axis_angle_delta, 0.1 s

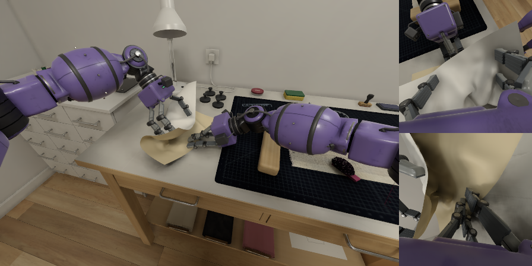R 645 171 14, -3 85 -52, 2 -52 -85, 2. L 626 208 92, -9 -60 -80, -99 16 0, 128. Camera 197 23 429, 75 21 -63, 26 -96 0

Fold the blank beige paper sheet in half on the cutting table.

right position: 0.7 0.1 -0.1; rotation: -0.16 -0.04 0.99 3.0; gripper: 0.5
left position: -0.3 0.2 -0.7; rotation: 0.59 -0.12 -0.80 1.9; gripper: 12.7
